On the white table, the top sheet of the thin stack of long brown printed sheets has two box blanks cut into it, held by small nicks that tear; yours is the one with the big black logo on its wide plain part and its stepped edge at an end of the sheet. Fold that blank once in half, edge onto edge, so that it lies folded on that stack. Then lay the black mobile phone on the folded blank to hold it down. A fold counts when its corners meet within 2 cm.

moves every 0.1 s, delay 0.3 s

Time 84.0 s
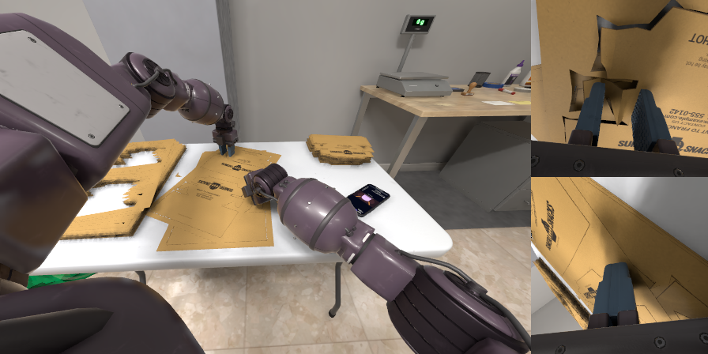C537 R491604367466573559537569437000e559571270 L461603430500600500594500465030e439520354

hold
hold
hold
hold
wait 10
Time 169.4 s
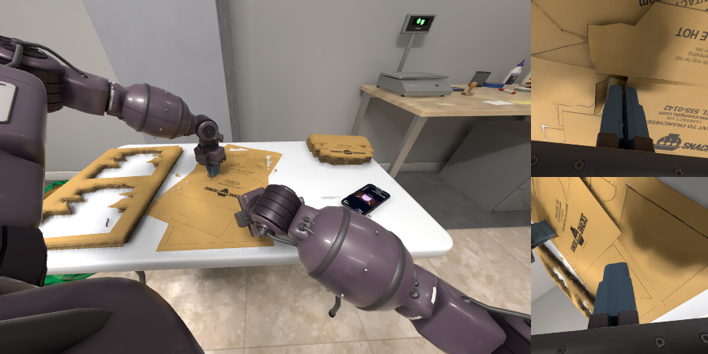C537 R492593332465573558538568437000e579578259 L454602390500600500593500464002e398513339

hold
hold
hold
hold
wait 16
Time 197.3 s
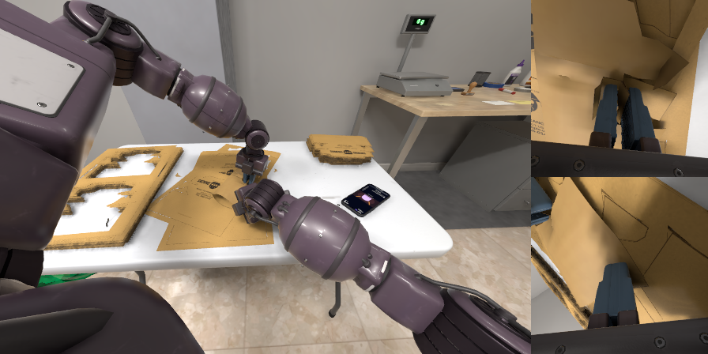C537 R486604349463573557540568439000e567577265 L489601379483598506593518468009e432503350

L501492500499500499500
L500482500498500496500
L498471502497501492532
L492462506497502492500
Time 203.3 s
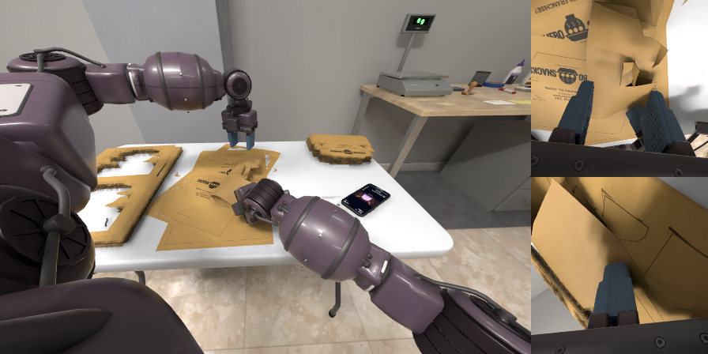C537 R486603349463573557540568439000e567577265 L483569385501600499593499463049e406519346

L508500499500502500500e505502503
L508499498500502500500e505501503
L507496498e506499503
L506499498500502501500e506499503
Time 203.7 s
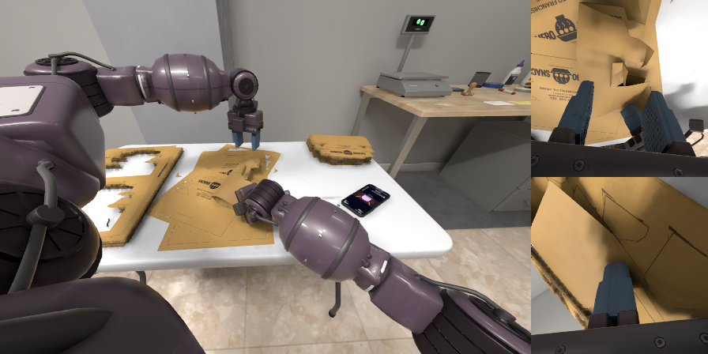C537 R487604350463573557540568439000e567577265 L488569385501600499592499461049e409521348

L505500500
L505498499
L504499499500501500500
L504500500
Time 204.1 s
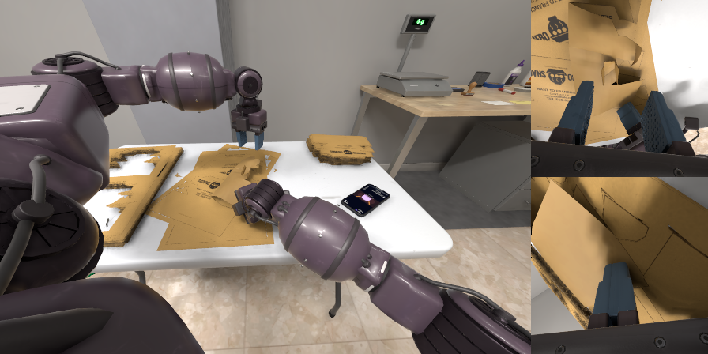C537 R486604349463573557540568439000e567577265 L491568384500600500591500458049e411520349

L502500500e503496501
Le501495500
hold
L500500500
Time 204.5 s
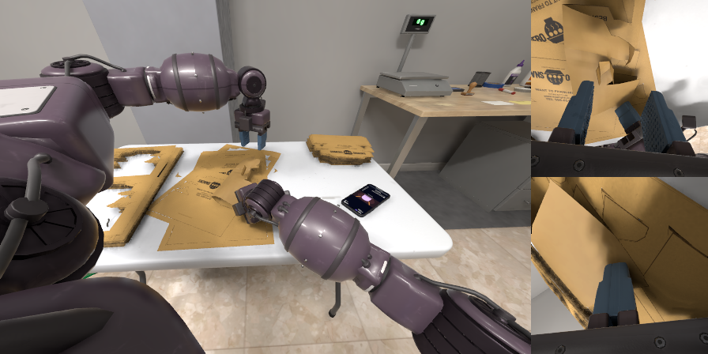C537 R486604350463573557540568439000e567577265 L493568383500600500590500457049e413522350

hold
hold
hold
hold
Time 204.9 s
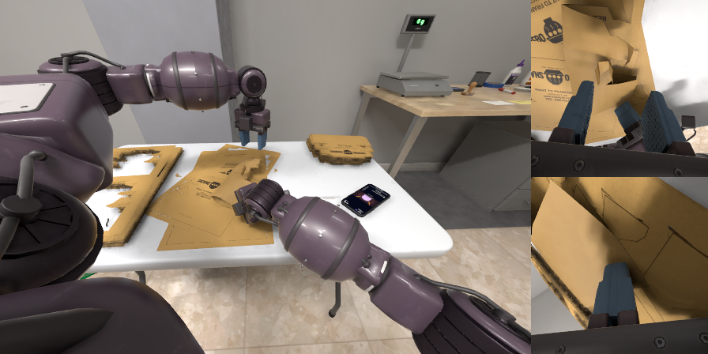C537 R486604349463573557540568439000e567577265 L493567383500600500590500457049e413520350

hold
L523502497500503500540
L545503493500507500540
R501503500 L556505491500508500540
L554503491500507500540
R500502499 L554502490501507500540
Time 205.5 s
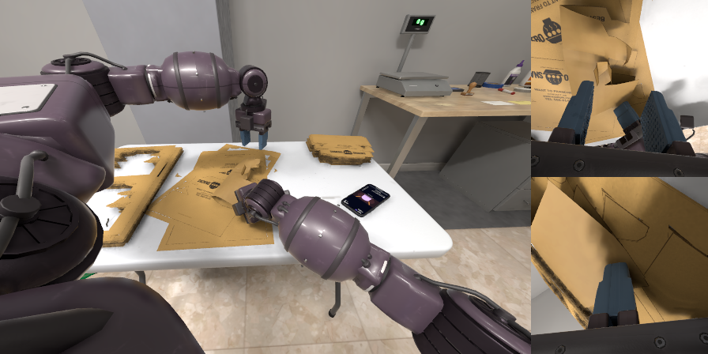C537 R487604350463573557540568439000e568577265 L496567383500600500590500456049e416523352

L554503490501508500529
L552504490500508500500
L550504490500508500500
L548506488500507500500e546508500
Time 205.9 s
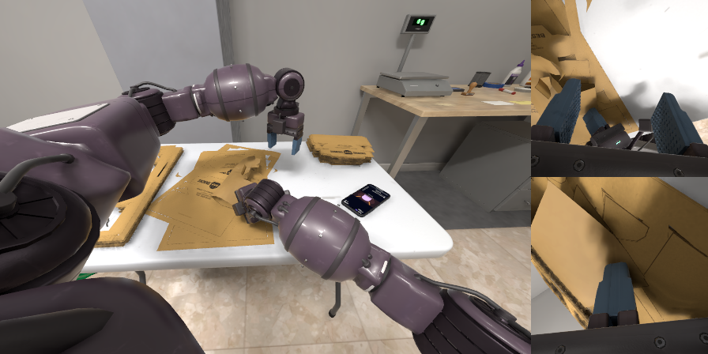C537 R486604349463573557540568439000e567577265 L520569379500600500584500446079e436536359

L546507486500507500500e543505498
L544508485500508499500
L542509484500508499500
L540509484500507500500
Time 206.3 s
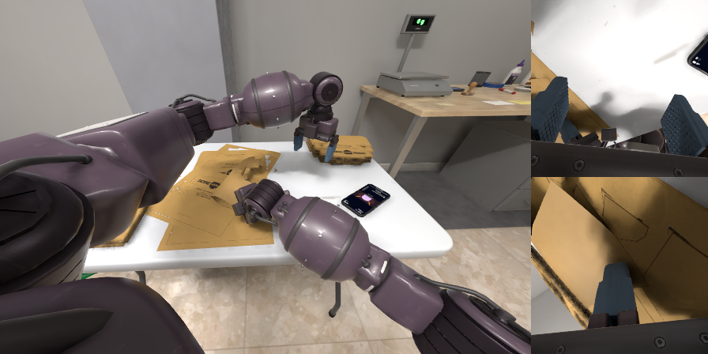C537 R486604349463573557540568439000e567577265 L541570374499600500577500436094e458542360

L539509483501508500500
L539510483501508499500
L538510483500508499500
L539509483500507500500
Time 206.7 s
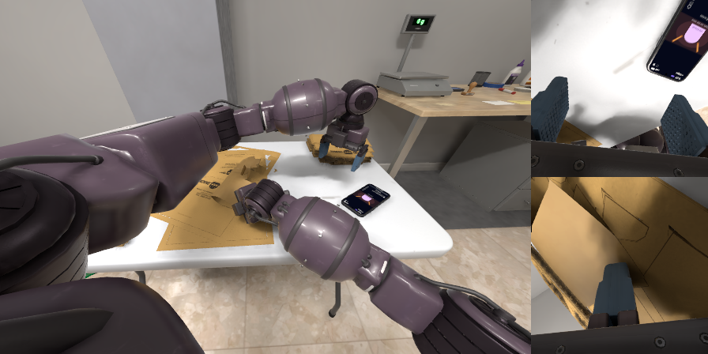C537 R486604349463573557540568439000e567577265 L558573368500600500570500429094e476544358

L537509484500507500500
L523506490
L507502497
hold
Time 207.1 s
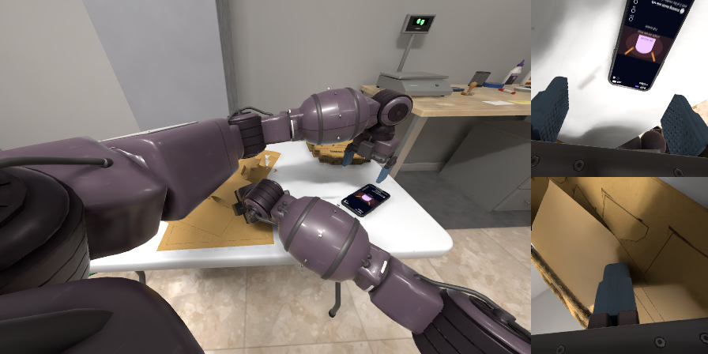C537 R486604349463573557540568439000e567577265 L577578360500600500561500420094e492546352

hold
hold
hold
hold
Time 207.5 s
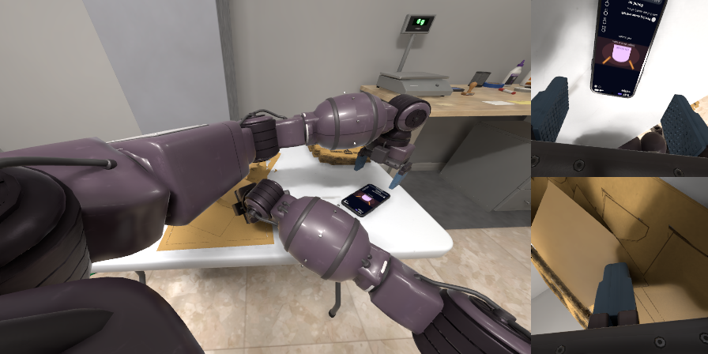C537 R486604349463573557540568439000e567577265 L583579357500600500558500418094e498547349

L499501501
hold
L499500501
hold
hold
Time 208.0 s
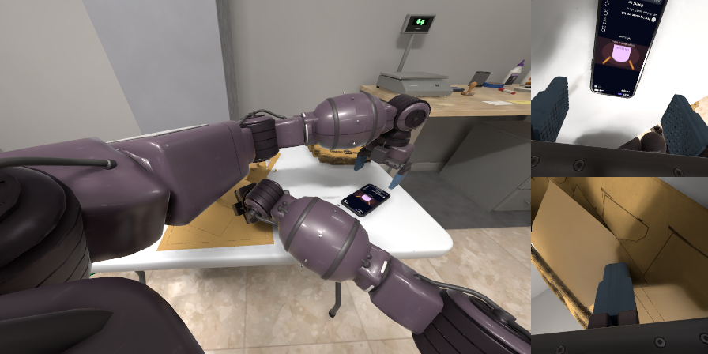C537 R486604349463573557540569439000e567577265 L582579357500600500558500418094e497547350

hold
hold
hold
hold
hold
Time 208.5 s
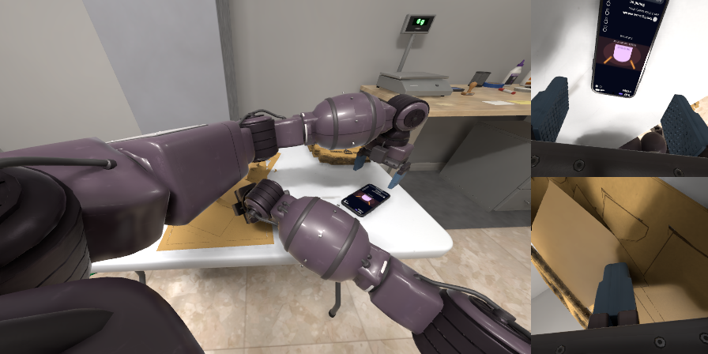C537 R486604349463573557540568439000e567577265 L582579357500600500558500418094e497547350

hold
hold
hold
hold
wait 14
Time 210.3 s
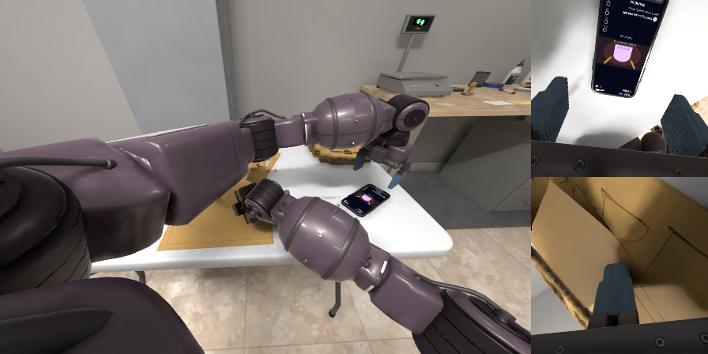C537 R486604349463573557540568439000e567577265 L582579357500600500558500418094e497547350

hold
hold
hold
hold
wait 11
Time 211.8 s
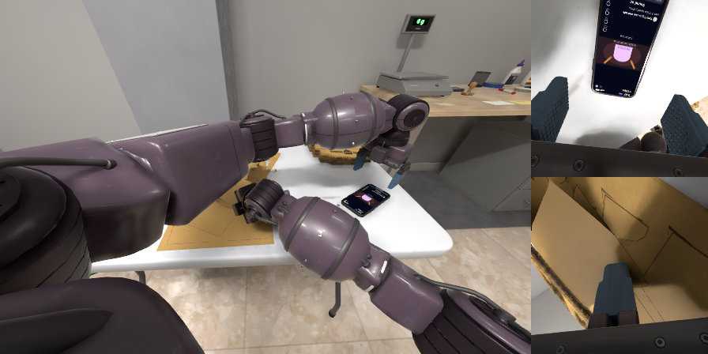C537 R486604349463573557540568439000e567577265 L582579357500600500558500418094e497547350

hold
hold
hold
hold
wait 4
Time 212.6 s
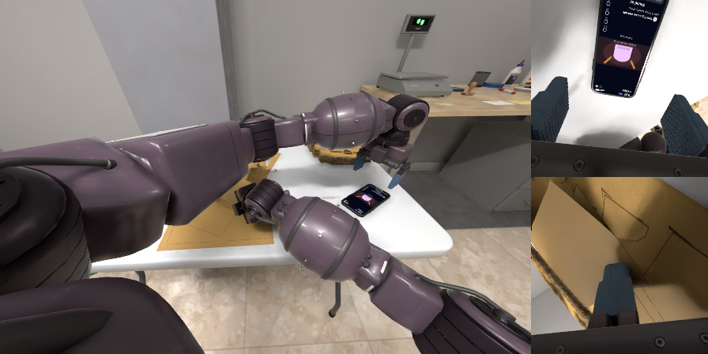C537 R486604349463573557540568439000e567577265 L582579357500600500558500418094e497547350

hold
hold
hold
hold
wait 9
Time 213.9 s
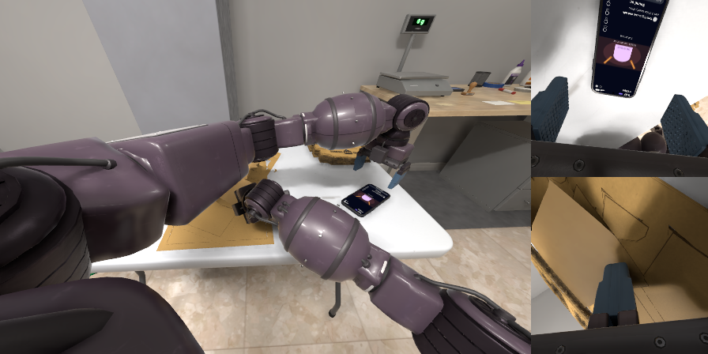C537 R486604349463573557540568439000e567577265 L582579357500600500558500418094e497547350

hold
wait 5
L506519504e504504497
L511537508e510510492
L513544508
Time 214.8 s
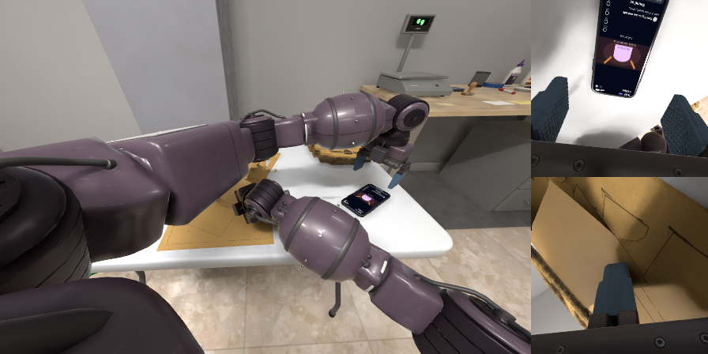C537 R486604349463573557540568439000e567577265 L582579357500600500558500418094e497547350

L511537507
L507529505
L504522503e504504497
L501517501e501500500
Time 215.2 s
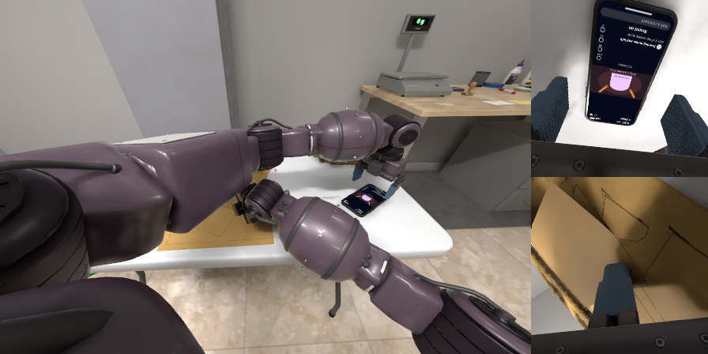C537 R486604349463573557540568439000e567577265 L586594360500600500558500418094e501551347

L500514501
L500514500e500501499
L500513500e500499500
L500509500
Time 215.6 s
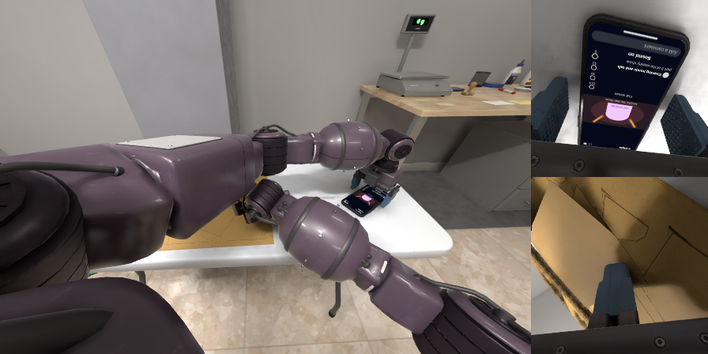C537 R486604349463573557540568439000e567577265 L588602361500600500558500418094e503553345

hold
hold
hold
hold
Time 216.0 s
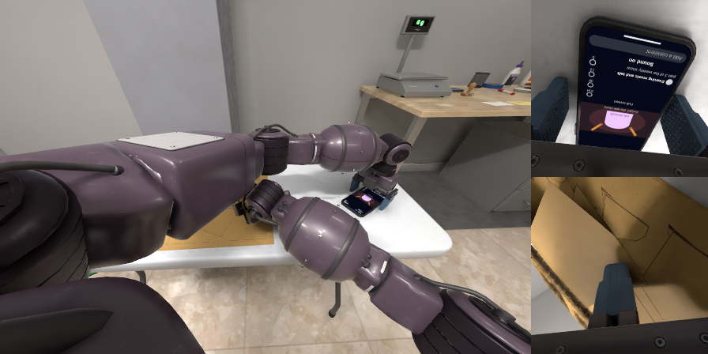C537 R487604350463573558540568439000e567577265 L588605362500600500558500418093e504553345

hold
L500505500500500500486
L500502500500500500472
L500501500
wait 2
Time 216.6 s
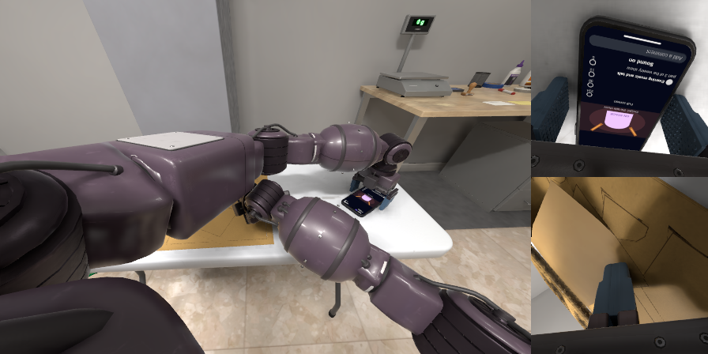C537 R486604349463573558540569439000e567577265 L588604361500600500558500418093e503552345

hold
hold
L500501501500500500490
hold
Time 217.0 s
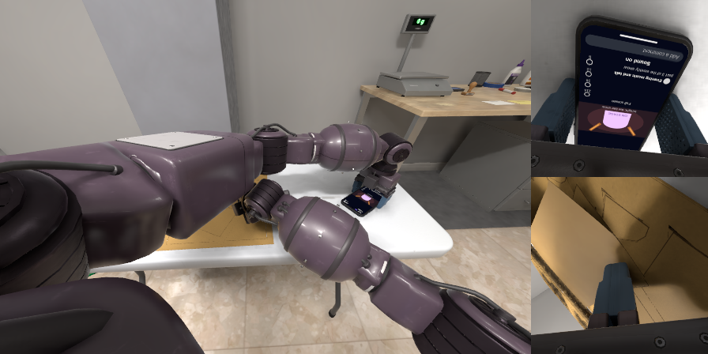C537 R486604349463573557540569439000e567577265 L588604361500600500558500418078e503552345

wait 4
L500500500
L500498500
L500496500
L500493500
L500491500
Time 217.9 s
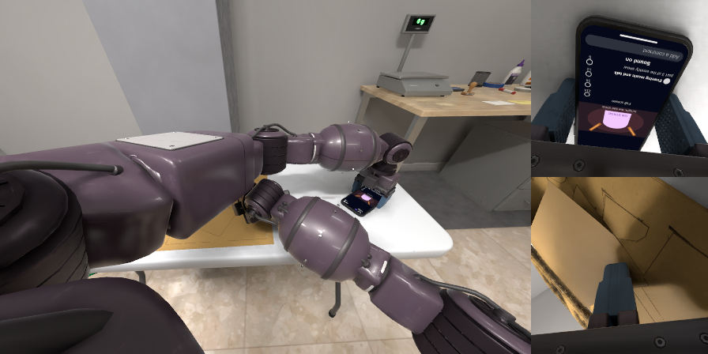C537 R486604349463573557540568439000e567577265 L588604361500600500558500418078e503552345

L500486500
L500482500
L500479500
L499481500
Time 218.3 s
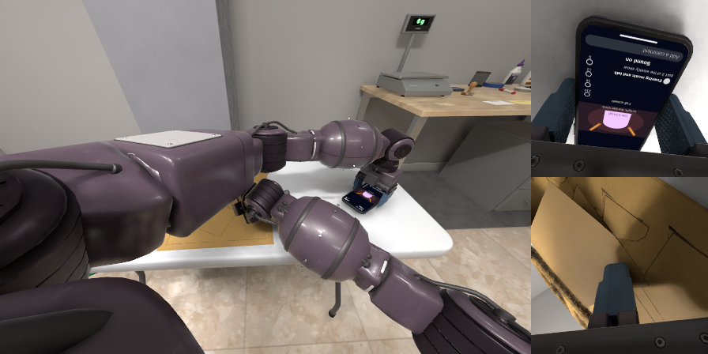C537 R486604349463573557540568439000e567577265 L588601361500600500558500418078e503551345

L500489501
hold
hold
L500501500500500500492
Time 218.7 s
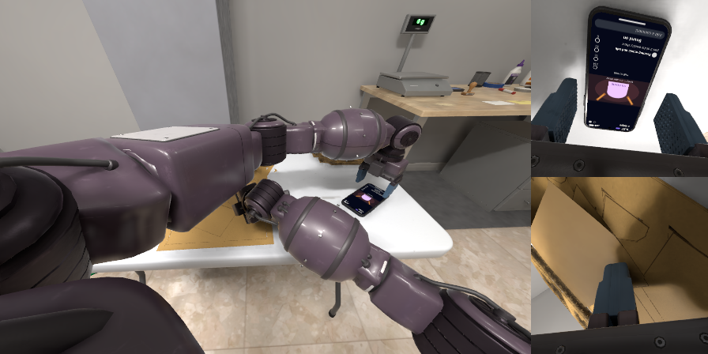C537 R486604349463573557540568439000e567577265 L588592361500600500558500418078e502547347

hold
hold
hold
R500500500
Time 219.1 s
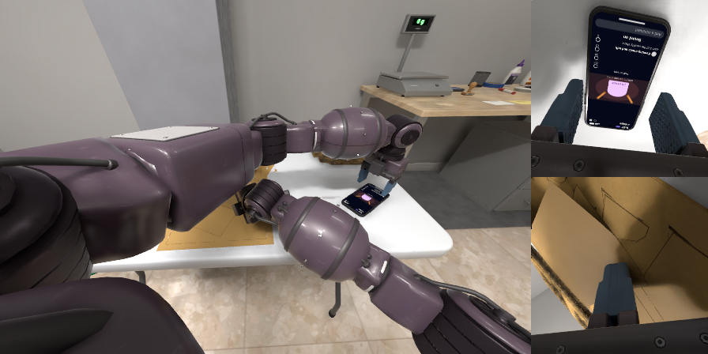C537 R486604349463573557540568439000e567577265 L588592361500600500558500418068e503547347

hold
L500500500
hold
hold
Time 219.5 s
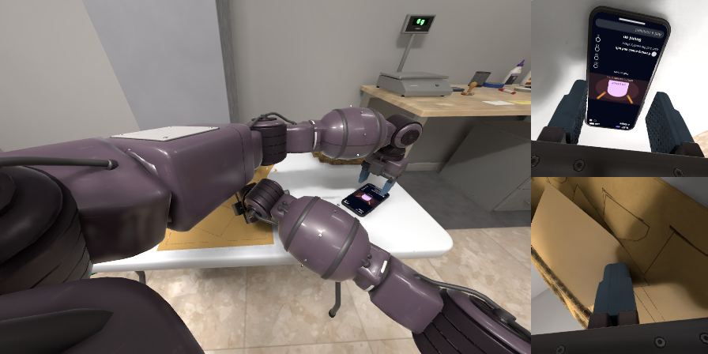C537 R486603349463573557540568439000e567577265 L588592361500600500558500418060e502547347

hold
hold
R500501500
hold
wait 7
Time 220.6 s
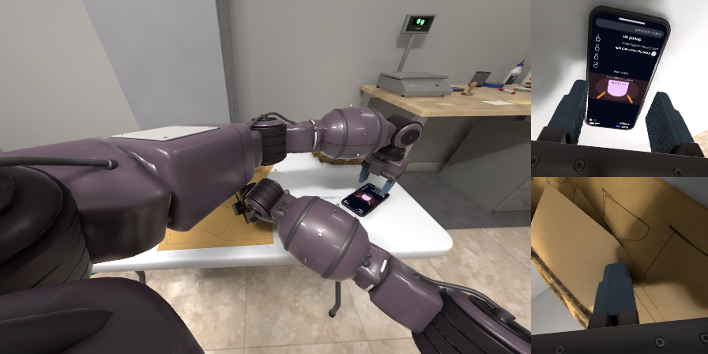C537 R486604349463573557540568439000e567576265 L588592361500600500558500418060e502547347

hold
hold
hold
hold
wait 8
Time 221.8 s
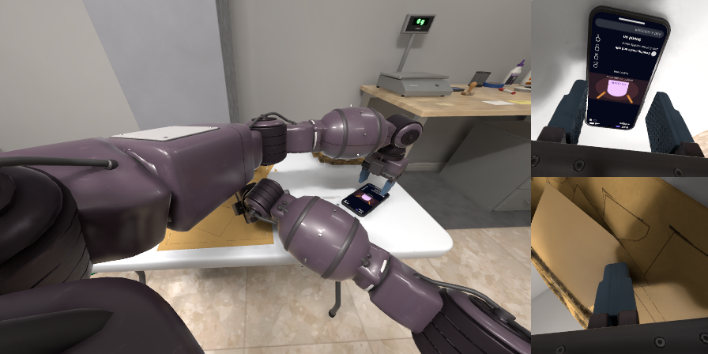C537 R486604349463573557540568439000e567577265 L588592361500600500558500418060e502547347

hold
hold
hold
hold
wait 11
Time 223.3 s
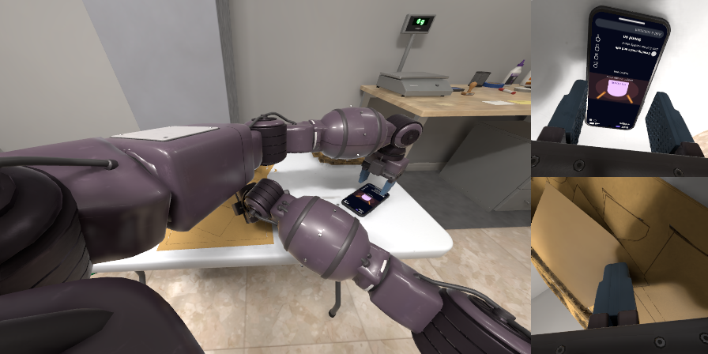C537 R486604349463573557540568439000e567577265 L588592361500600500558500418060e502547347

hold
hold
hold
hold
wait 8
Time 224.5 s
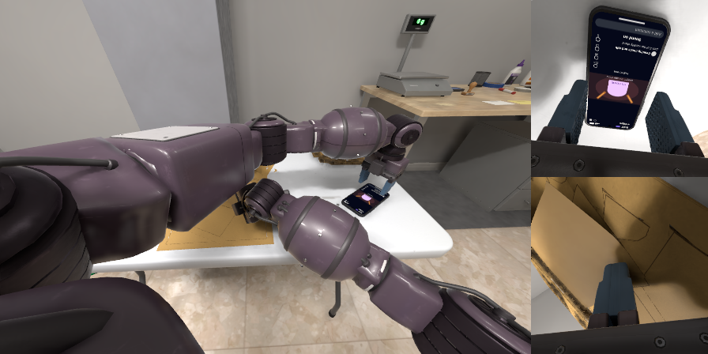C537 R486604349463573557540568439000e567577265 L588592361500600500558500418060e502547347

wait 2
L500503500500501500534
L500505499
L500507499
L500506500
L500508501
L500509501
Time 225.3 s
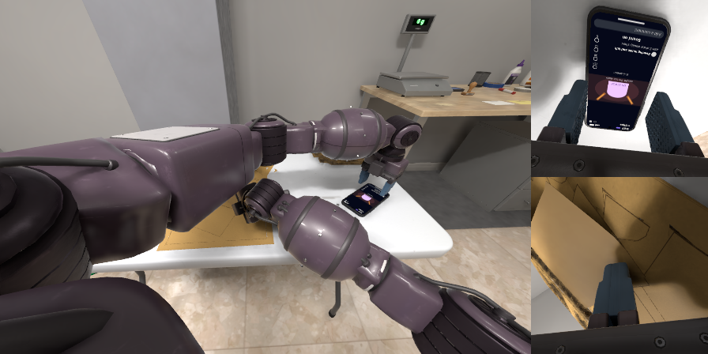C537 R486604349463573557540568439000e567577265 L588593361500600500557500418060e502548346

L500511500
L500512500
L500513500
L500513500
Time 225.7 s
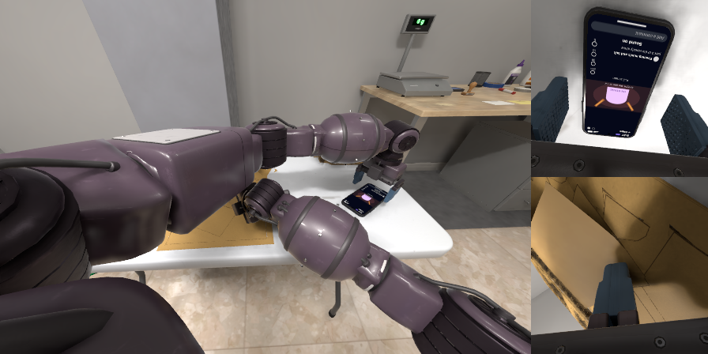C537 R486604349463573557540568439000e567577265 L588596361500600500557500418094e503549346

L500513500
L500512500
L500507500
hold
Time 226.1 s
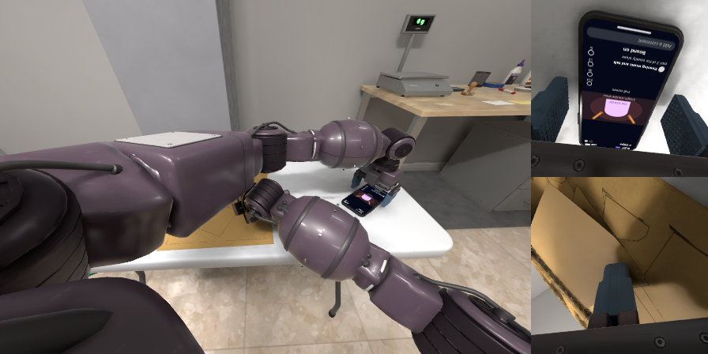C537 R486604349463573557540568439000e567577265 L588601361500600500557500418094e503552345

hold
hold
hold
hold
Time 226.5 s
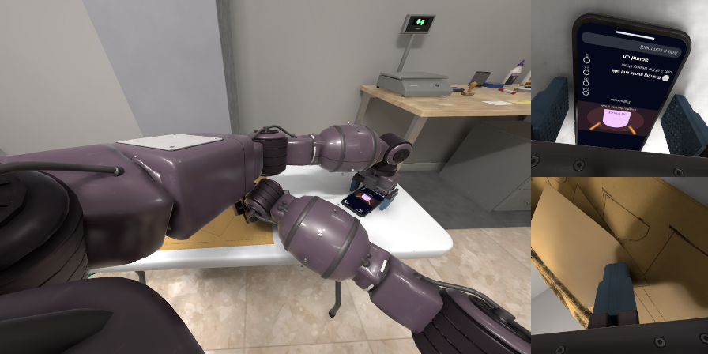C537 R486604349463573557540568439000e567576265 L588604361500600500557500418094e503553345

hold
L500501500499500500486
hold
L500502500500500500500
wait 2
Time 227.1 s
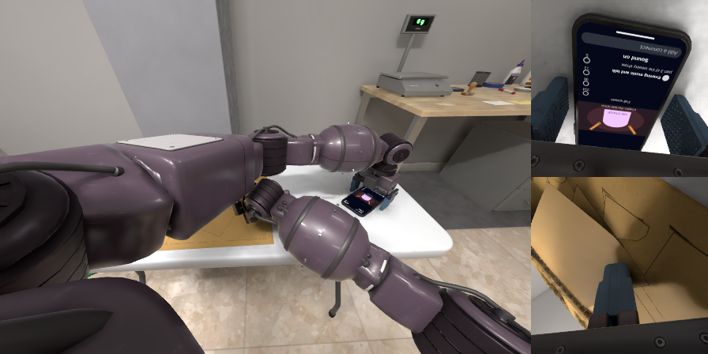C537 R486604349463573557540568439000e567577265 L588604361500600500557500418094e503553345

hold
hold
L500501501500500500486
hold
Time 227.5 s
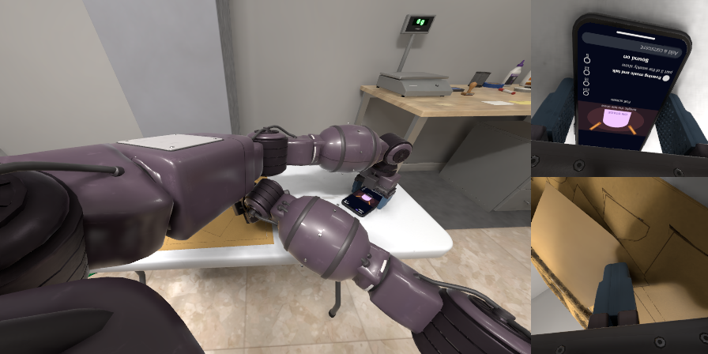C537 R486604350463573557540568439000e567577265 L588604361500600500557500418080e503553345

hold
hold
L500501500500500500490
hold
hold
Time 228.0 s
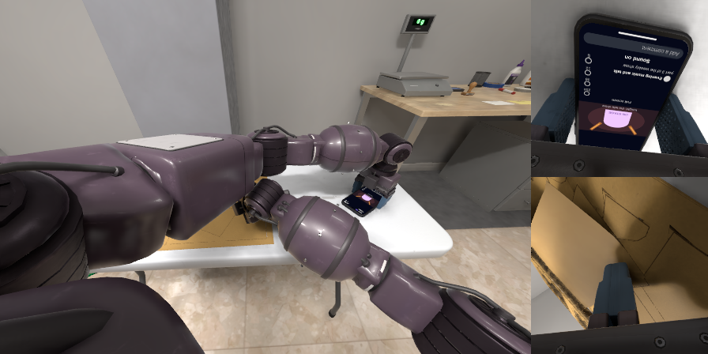C537 R486604349463573557540568439000e567577265 L588604361500600500557500418078e503553345

hold
hold
hold
hold
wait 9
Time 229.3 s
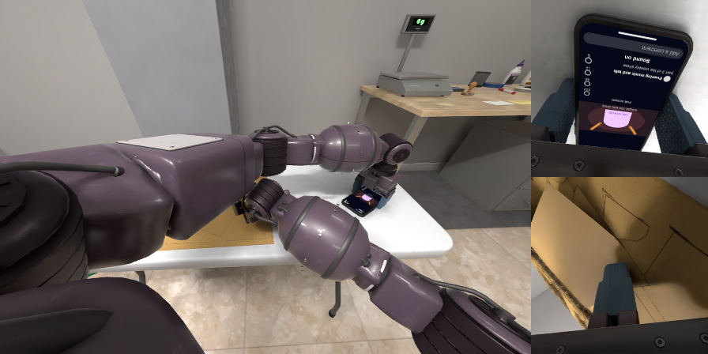C537 R486604349463573557540568439000e567577265 L588604361500600500557500418078e503553345

L500499500
L500498500
L500495501
L500492501
L500490500
L500486500
L500482500
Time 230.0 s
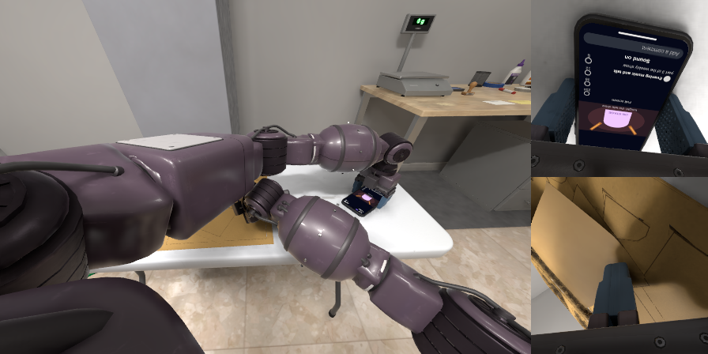C537 R486603349463573557540568439000e567576265 L588604361500600500557500418078e503553345

L500479500
L500480500
L500487501
hold
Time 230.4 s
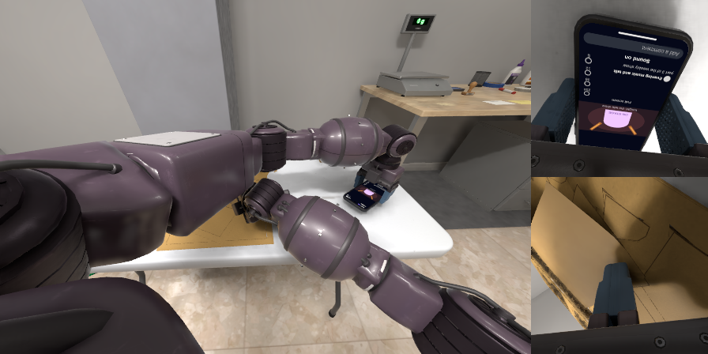C537 R486603349463573557540568439000e567576265 L588597361500600500557500418078e502550346

L500500500
hold
hold
hold
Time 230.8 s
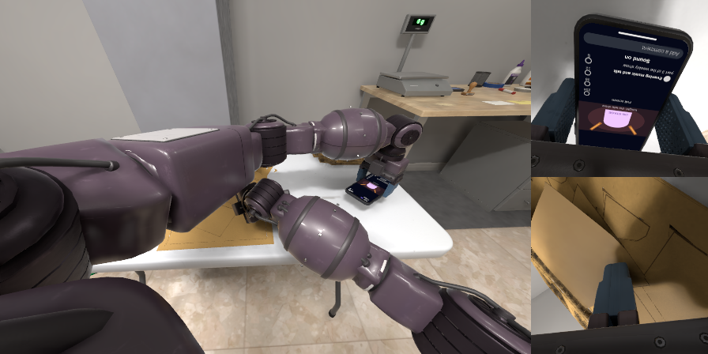C537 R486604349463573557540568439000e567576265 L588592361500600500557500418078e503548346

hold
L501500499
hold
L500500500
hold
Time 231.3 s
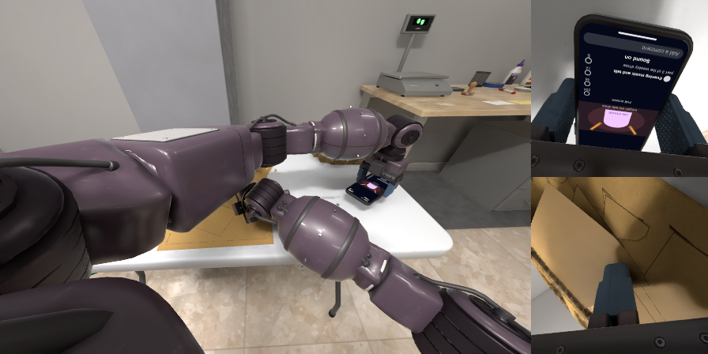C537 R486604349463573557540568439000e567576265 L588592361500600500557500418078e502548346

hold
hold
hold
hold
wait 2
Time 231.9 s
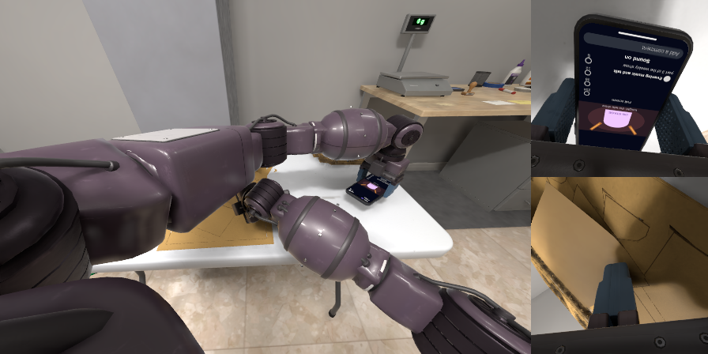C537 R486604349463573557540568439000e567576265 L588592361500600500557500418078e503548346

hold
hold
hold
hold
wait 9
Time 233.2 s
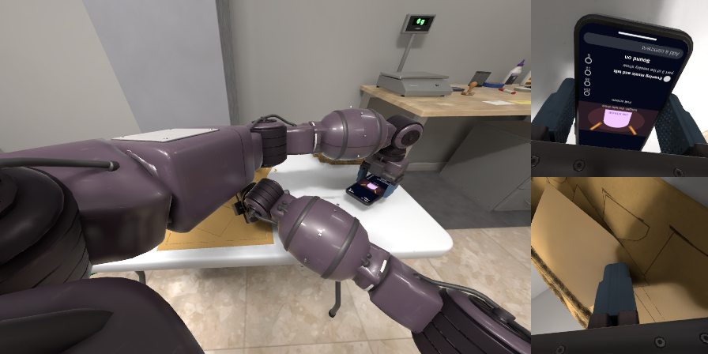C537 R486604349463573557540568439000e567576265 L588592361500600500557500418078e503548346

hold
hold
hold
hold
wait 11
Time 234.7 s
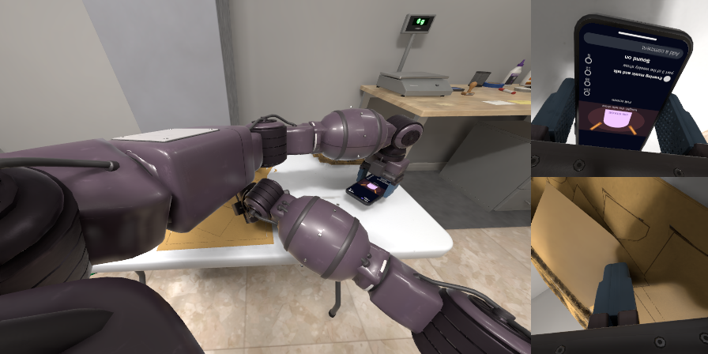C537 R486604349463573557540568439000e567576265 L588592361500600500557500418078e503548346

hold
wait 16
L484491507499497500500e484494510
L468483515499495500500e468491519
L460479519500494500500e462490520
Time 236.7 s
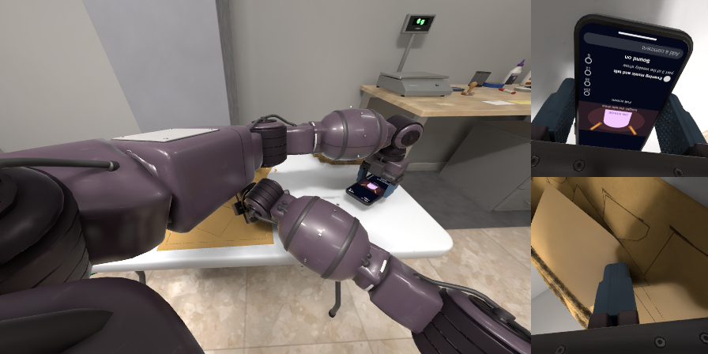C537 R486604349463573557540568439000e567576265 L588592361500600500557500418078e503548346

L462481517500494501500e463492517
L462480517500493501500e463491515
L460481518499493500500e462491513
L459483517499493500500e460491511
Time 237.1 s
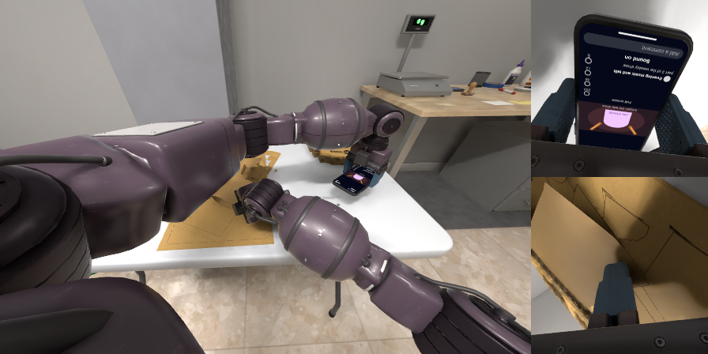C537 R486604349463573557540568439000e567577265 L575586366500600500563500422078e492545352

L457487515500492500500e459492510
L455492514500491501500e457493508
L453494513499490501500e456493505
L452495512499489500500e454492503
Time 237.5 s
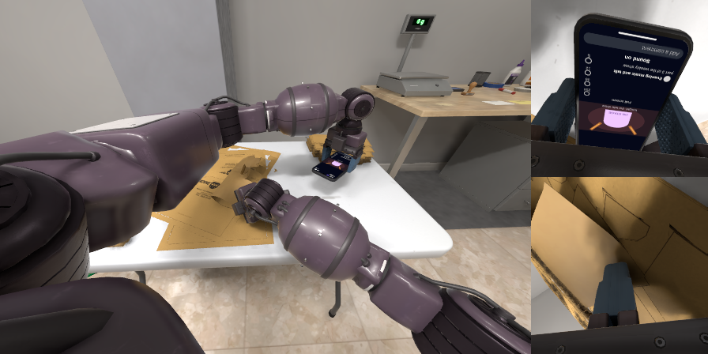C537 R486604350463573557540568439000e567576265 L558578374500600500570500429078e475542358

L451497512500489500500e453490501
L450499512500489501500
L450498512500489501500
L450497511500489500500
